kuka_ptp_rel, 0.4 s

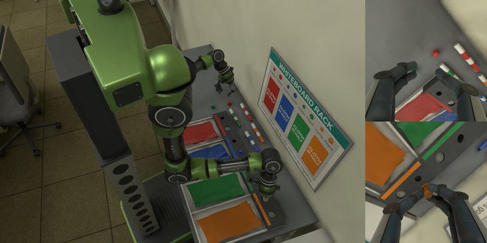R joints 28 -7 110 -25 -103 -75, 395 -404 114, 29 10 -95, 68 67 28, 2, tips 0 -11 145, 12 11 146, -12 7 146. L joints 4 11 86 37 -80 113, 568 190 101, 0 0 -100, 47 -88 0, 36, tips 0 27 145, 12 -26 147, -12 -26 147. Torso joints 707. Base. Camera -95 -694 1227, 25 57 -78, 88 -46 -6

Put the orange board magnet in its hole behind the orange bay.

R: PTP_REL {A1 1.41, A2 4.17, A3 -6.66, A4 -8.25, A5 3.77, A6 -11.56}
R: GRIP(0.0)
L: PTP_REL {A1 0.00, A2 -0.03, A3 0.05, A4 0.00, A5 -0.01, A6 0.01}
